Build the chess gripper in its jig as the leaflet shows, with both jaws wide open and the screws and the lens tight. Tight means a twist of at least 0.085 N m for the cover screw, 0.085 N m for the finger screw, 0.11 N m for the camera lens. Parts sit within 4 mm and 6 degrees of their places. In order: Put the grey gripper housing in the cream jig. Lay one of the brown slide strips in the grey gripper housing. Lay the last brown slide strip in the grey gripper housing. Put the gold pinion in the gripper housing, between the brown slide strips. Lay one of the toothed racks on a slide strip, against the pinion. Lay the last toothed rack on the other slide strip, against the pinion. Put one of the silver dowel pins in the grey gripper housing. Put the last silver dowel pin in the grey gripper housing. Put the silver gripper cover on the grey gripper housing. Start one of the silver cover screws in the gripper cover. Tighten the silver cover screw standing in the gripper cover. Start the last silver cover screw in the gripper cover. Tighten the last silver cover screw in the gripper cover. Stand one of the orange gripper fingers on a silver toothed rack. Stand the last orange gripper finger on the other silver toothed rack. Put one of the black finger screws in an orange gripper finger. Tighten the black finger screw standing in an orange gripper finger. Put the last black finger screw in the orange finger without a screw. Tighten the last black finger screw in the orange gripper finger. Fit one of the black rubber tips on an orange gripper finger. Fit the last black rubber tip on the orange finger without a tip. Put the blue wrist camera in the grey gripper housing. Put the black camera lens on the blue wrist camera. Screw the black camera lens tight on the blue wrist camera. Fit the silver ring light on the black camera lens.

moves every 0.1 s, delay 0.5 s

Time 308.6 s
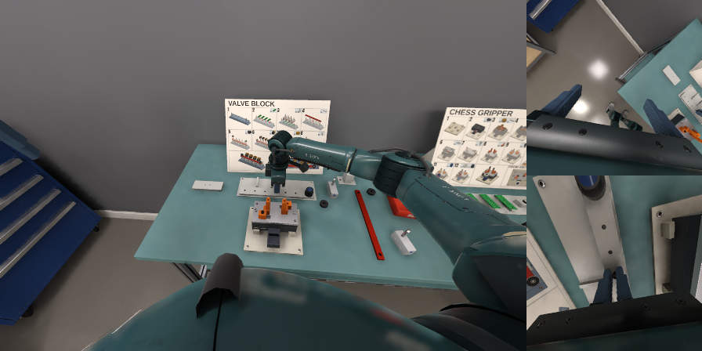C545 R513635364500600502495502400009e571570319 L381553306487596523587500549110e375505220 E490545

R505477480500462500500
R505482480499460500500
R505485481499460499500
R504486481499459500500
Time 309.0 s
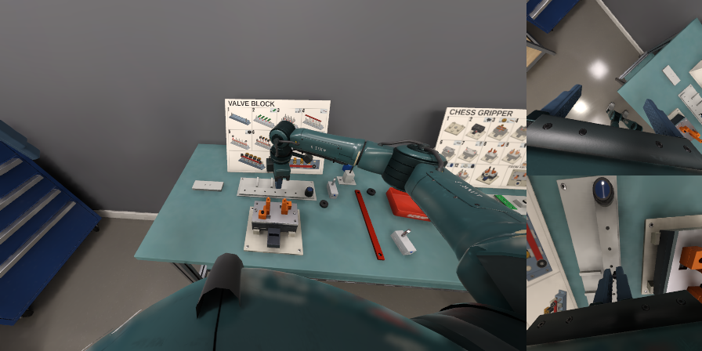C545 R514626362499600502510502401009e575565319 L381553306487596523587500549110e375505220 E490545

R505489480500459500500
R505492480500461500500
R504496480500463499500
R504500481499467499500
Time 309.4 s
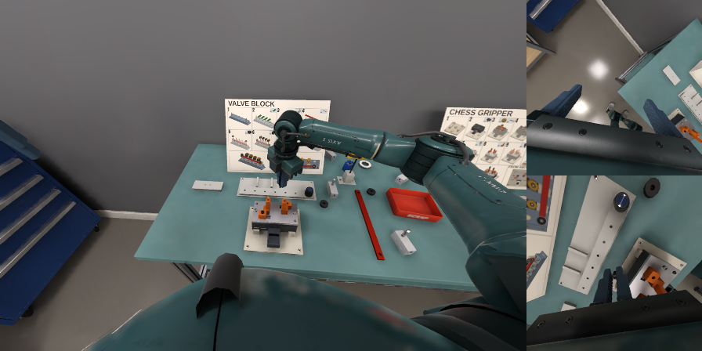C545 R515614353498600501566502425009e582560319 L381553306487596523587500549110e375505220 E490545

R503505485499475500500
R502508490499484500500
R501508495500492500500
R500507499
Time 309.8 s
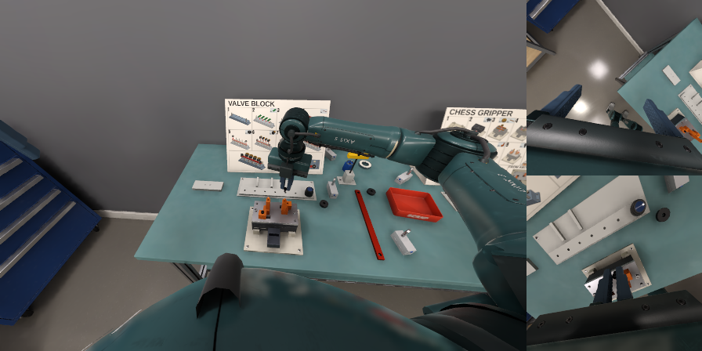C545 R516609345498600500597502475009e587557317 L381553306487596523587500549110e375505220 E490545

hold
hold
hold
hold
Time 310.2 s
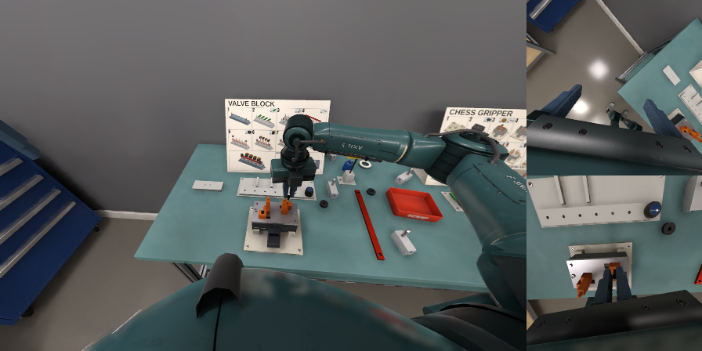C545 R517611338499600499599501514009e590557316 L381553306487596523587500549110e375505220 E490545

hold
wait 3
R500501500
R500501499
R499502499
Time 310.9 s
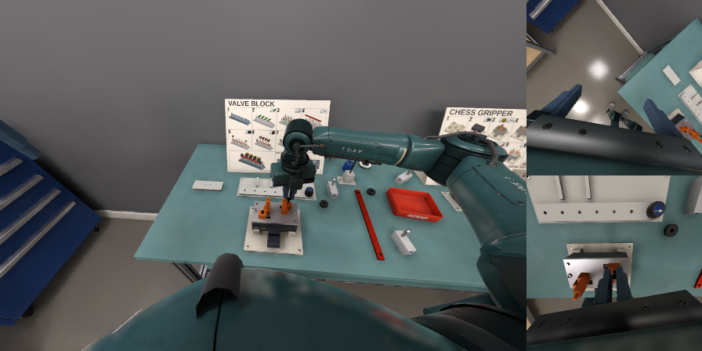C545 R517612338499600499599501516009e590558316 L381553306487596523587500549110e375505220 E490545

R499503499
R499504499
R499504499
R500505500
R501505500
R501504500
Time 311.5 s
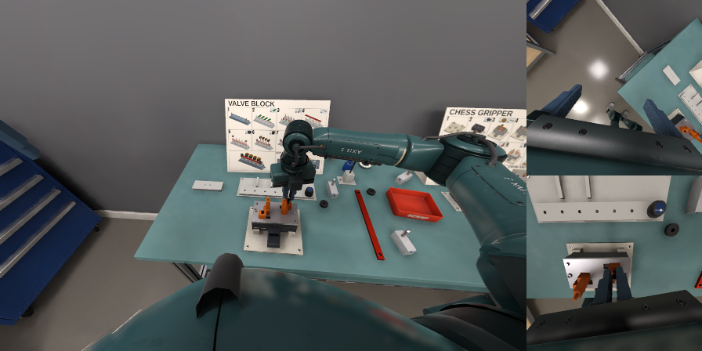C545 R516613337499600499599501516009e590558316 L381553306487596523587500549110e375505220 E490545

R500503500
hold
R500500500
hold
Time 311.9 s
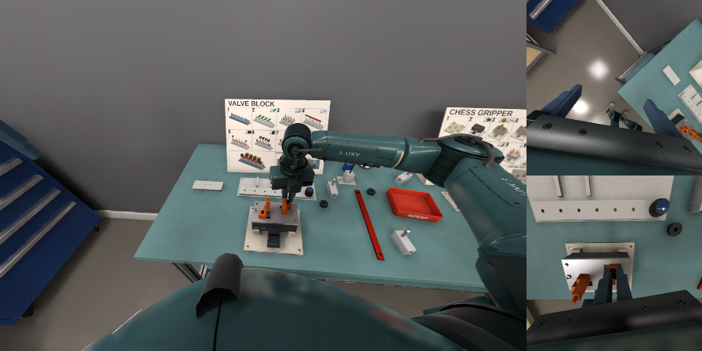C545 R516615337499600499599501516009e590559315 L381553306487596523587500549110e375505220 E490545

hold
hold
hold
hold
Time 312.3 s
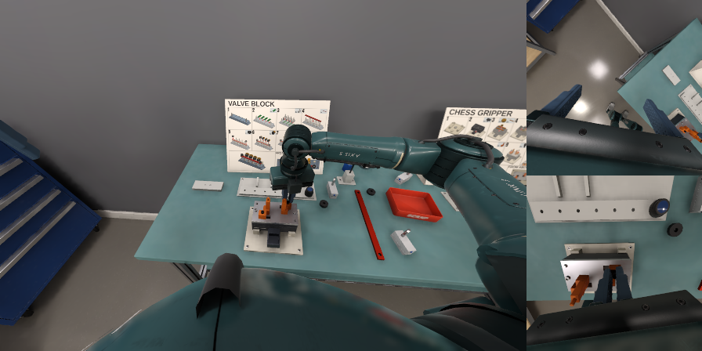C545 R516616337499600499599501516009e590559316 L381553306487596523587500549110e375505220 E490545

R501500500500512500500
R501500500500526500500
R502501500500540500500
R502501499500550500500
R502501499500556500500
R502501499500557500500
